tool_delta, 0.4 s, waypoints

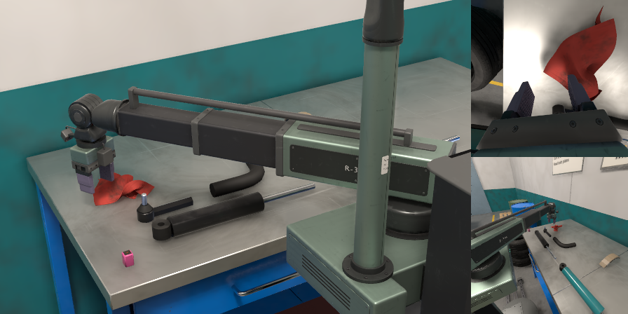R -360 842 1512, 0 100 0, 53 0 85, 60. Base. Camera 1807, -1 46 89, 100 3 0

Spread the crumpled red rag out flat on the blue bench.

R500500551 B500500500
